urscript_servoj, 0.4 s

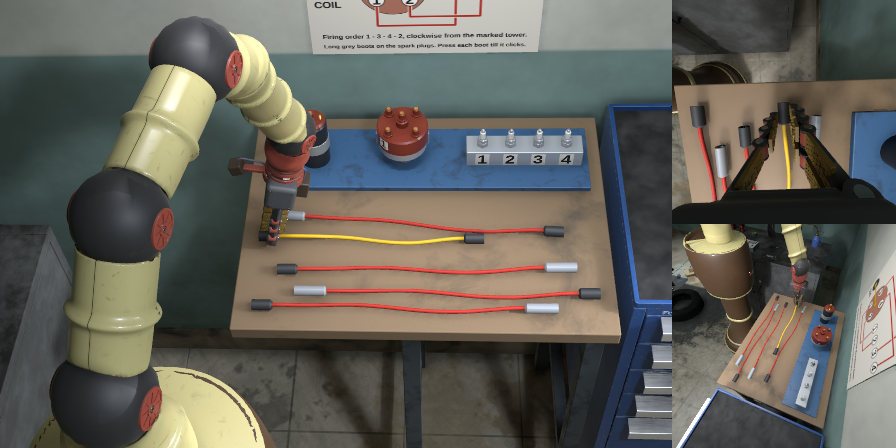R joints 26 36 34 83 24 32 52, 568 -193 962, 4 22 -97, 99 -16 1, 18. Torso joints 442. Camera -588 -288 2455, 61 -1 -79, -11 -99 -7
servoj([0.4520, 0.6365, 0.5951, 1.4519, 0.4241, 0.5534, 0.9078])
rq_move(220)
set_torso([0.442])

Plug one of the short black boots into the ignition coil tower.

servoj([0.3704, 0.6057, 0.5307, 1.4783, 0.1200, 0.5234, 1.2758])
rq_move(255)
